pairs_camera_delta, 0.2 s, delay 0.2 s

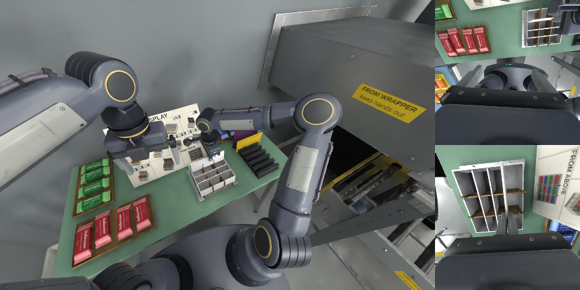R -35 60 675, 0 66 75, -45 -67 59, 2. L -168 51 384, 0 66 75, 96 -21 18, 110. Base. Camera 1534, 0 -66 -75

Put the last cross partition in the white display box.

R: position x=+0 y=+21 z=+24 rotation rx=+0.0 ry=+0.0 rz=+0.1 grip=-2 | L: position x=+0 y=+0 z=+0 rotation rx=+0.0 ry=+0.0 rz=+0.0 | base forward=+0 left=+0 turn_left=+0.0
